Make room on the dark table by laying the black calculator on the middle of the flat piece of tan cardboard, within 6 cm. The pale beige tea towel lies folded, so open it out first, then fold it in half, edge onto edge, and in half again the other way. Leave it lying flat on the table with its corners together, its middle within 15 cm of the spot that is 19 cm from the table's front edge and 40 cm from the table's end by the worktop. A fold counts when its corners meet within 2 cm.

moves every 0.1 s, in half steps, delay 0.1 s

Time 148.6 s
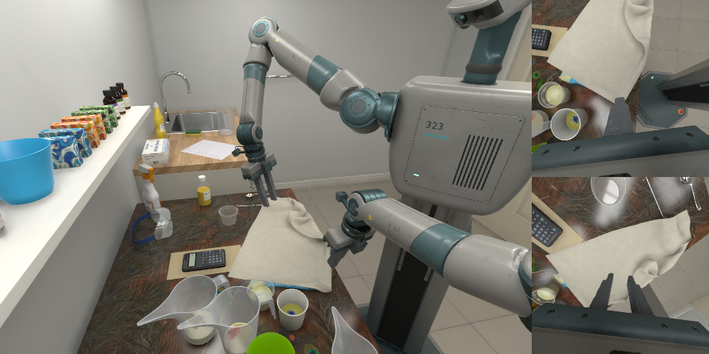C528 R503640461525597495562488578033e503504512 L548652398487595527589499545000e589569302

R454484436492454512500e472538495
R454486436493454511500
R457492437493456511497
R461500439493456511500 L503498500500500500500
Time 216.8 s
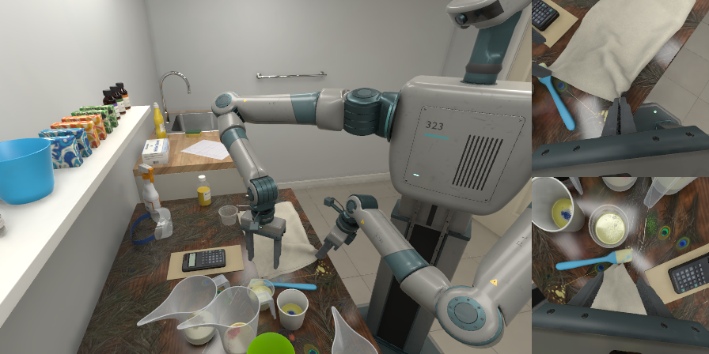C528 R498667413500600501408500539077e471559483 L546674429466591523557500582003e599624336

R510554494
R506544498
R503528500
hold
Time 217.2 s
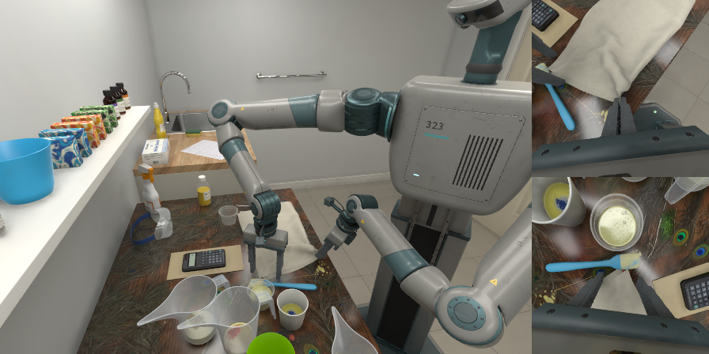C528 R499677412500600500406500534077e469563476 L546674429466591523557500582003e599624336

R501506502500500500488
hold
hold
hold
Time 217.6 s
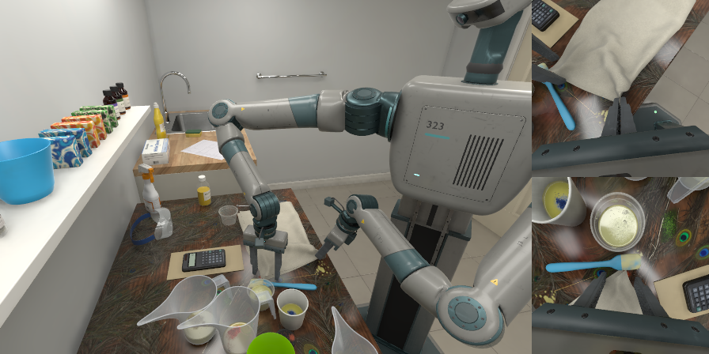C528 R500678412501600500406501533065e469564476 L546674429466591523557500582003e599624336

R498504501501502504490
R498504501501502504490
R498504501501500504497
hold
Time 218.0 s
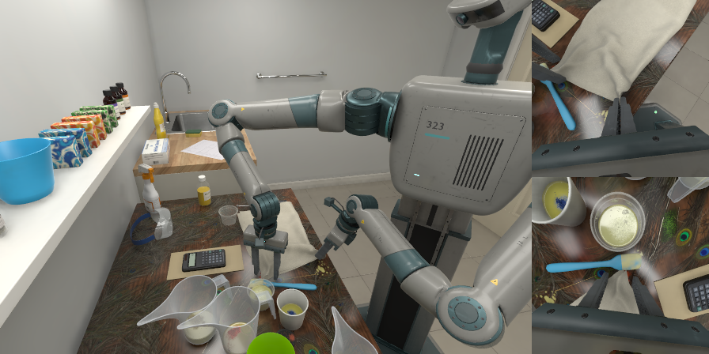C528 R500677412501600500406501534055e469564476 L546674429466591523556500583003e599624336

hold
R496504501500502503497
hold
hold
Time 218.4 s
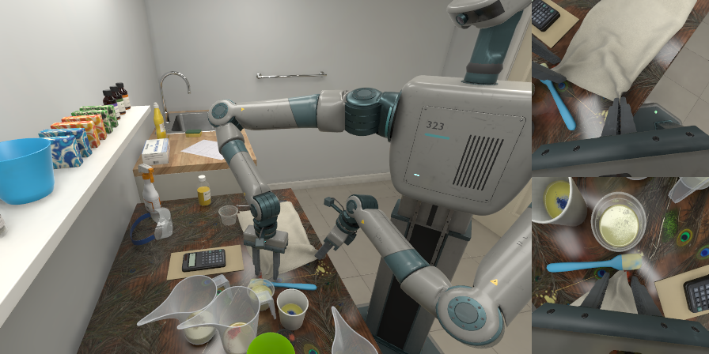C528 R500678412502600500406502534051e469564476 L545674429466591523556500583003e599624336

R496504501501500504490
R496504501501500504490
R496504501500500506497
hold
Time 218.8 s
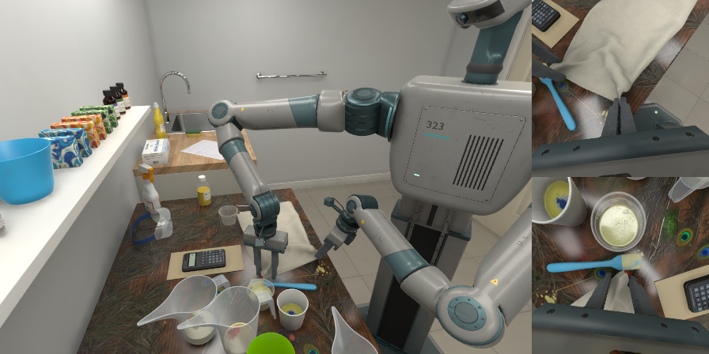C528 R500677412502600500406502534040e469564476 L545674429466591523556501583003e599624336

R496504501500500506490
R496506501501500504490
R496506501501500504495
hold
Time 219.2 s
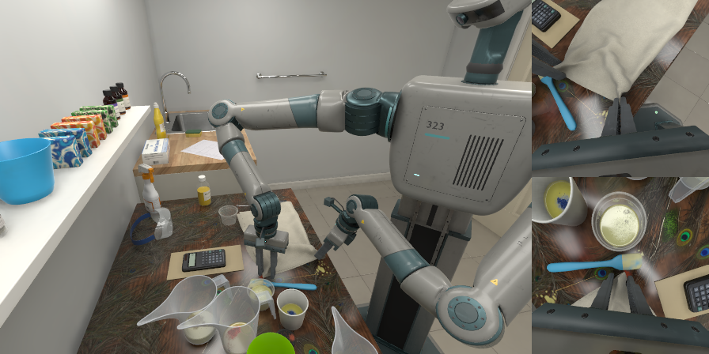C528 R500677412501600500406501533031e469564476 L545674429465591523556501583003e599624336

hold
hold
R493506501500500503490
R493506501500500503490
R492506499500502506495
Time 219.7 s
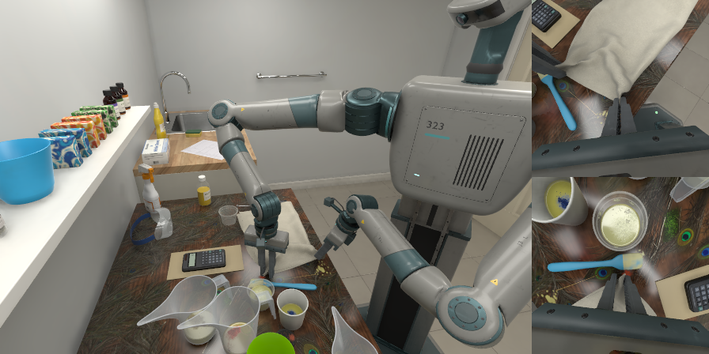C528 R501677412502600500406501533018e469564476 L545674429465591523556501583003e599624336

R493506501500502506500
hold
hold
R490506501500500506493
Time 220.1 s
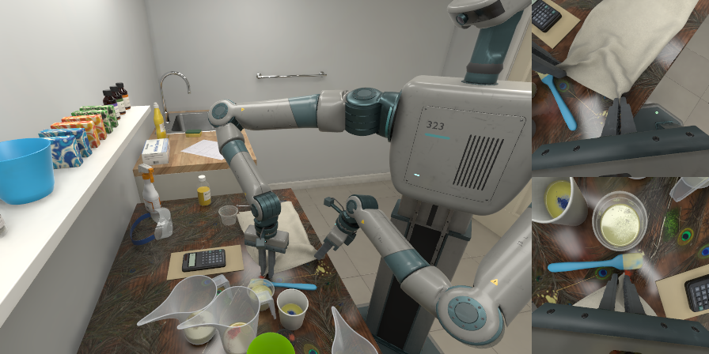C528 R501677412502600500406502534015e469564476 L545674429465591523556501583003e599624336

R490506501500500506493
hold
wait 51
R491484502500502506500 L511484504505500496500
R490460503500504506500 L511470501510500497500
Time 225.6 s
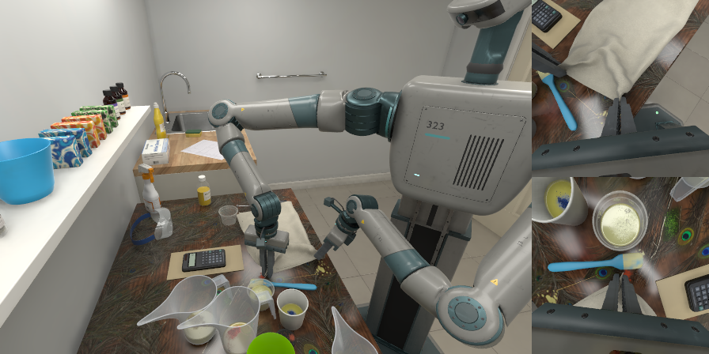C528 R501677412502600501406501534008e469564476 L545674429465591522556501583003e599624336

R493438501498506504500 L512454495516498497500
R496428498498508504500 L512448490519498497500
R501426492500510503500 L513442484523496496500
R500426487500512503500 L512438480527494495500
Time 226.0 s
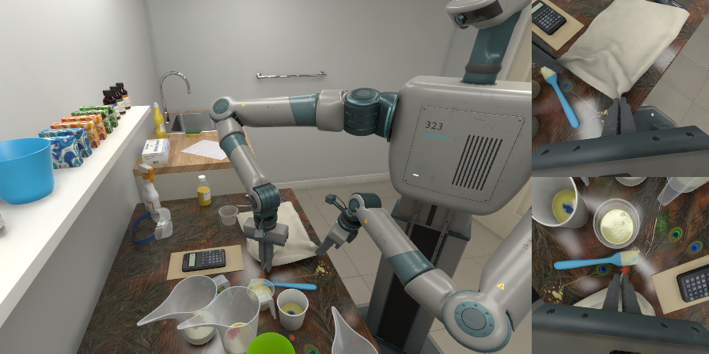C528 R500670413501600500407501537007e470561480 L545668428465589528555495583003e601624332

R500426482500514503495 L509434474532494494500e535494442
R502426480500516503500 L507432468533494496500
R502428475500516503500 L512434464532494494500
R504432471501516502500 L513436460532494494500
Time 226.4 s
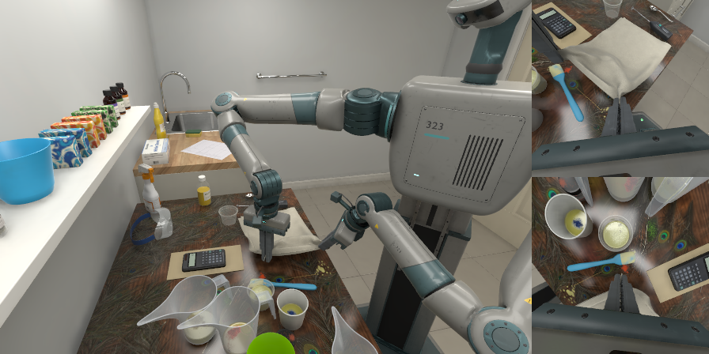C528 R500657410500600500410500544003e471558483 L546657423466584542552479583003e607623323

R504436465500518500500 L515440456528494492500
R506440461500518500500 L514446452525494492500
R507444455498518501500e484482456 L515448446521496490500
R508448451500518503500e480486446 L515452443519496492500
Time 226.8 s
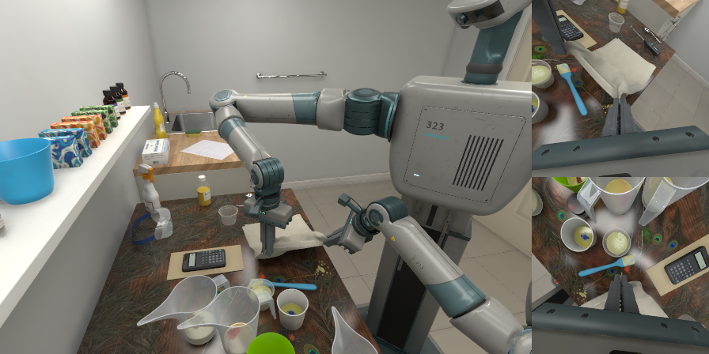C528 R501647405501600500415500553003e469556480 L548646416467577554548464580003e615622313

R507450450500518503500e481484443 L515452440519496492500
R510454453501518502500 L516456445518496493500
R506466466 L512470461513498494500
L509484482
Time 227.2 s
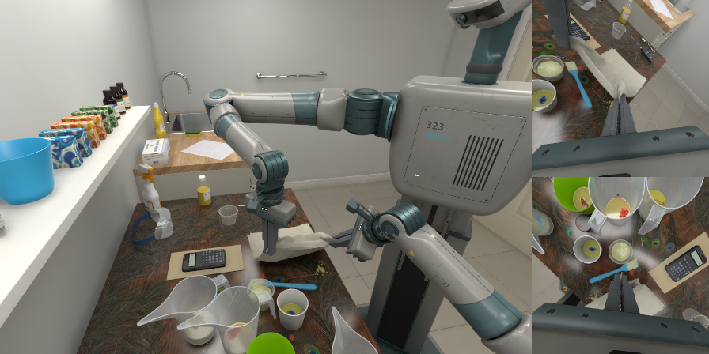C528 R503639396500600500421500562003e466554470 L550638406469572562543453577003e622619304

R500492497
hold
hold
hold
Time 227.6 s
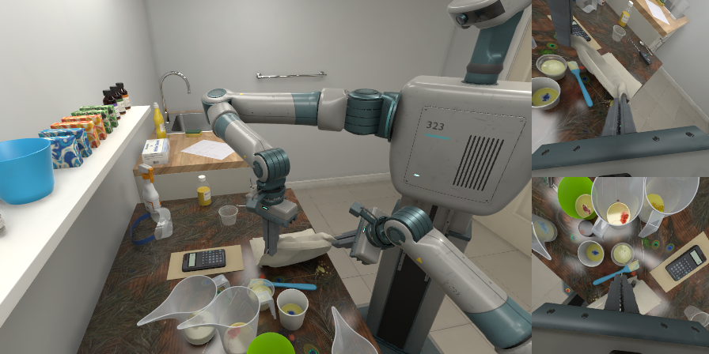C528 R503637394500600501423500564003e465553468 L550636403469571564543450576003e624618302

hold
hold
hold
hold
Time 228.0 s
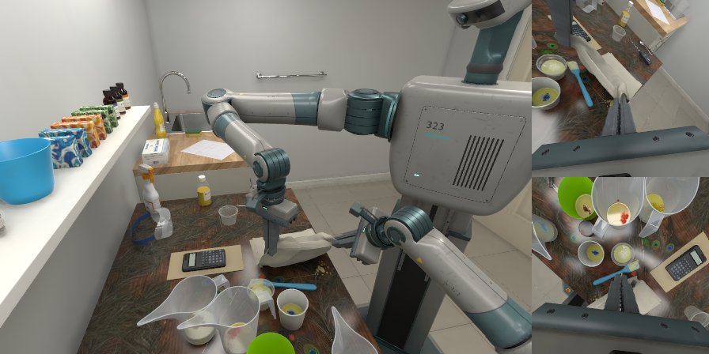C528 R503637394500600501423500564003e465553468 L550636403469570564543450575003e625618301

Le491476484
Le484454469
Le480438457
Le478434458
Le476432462
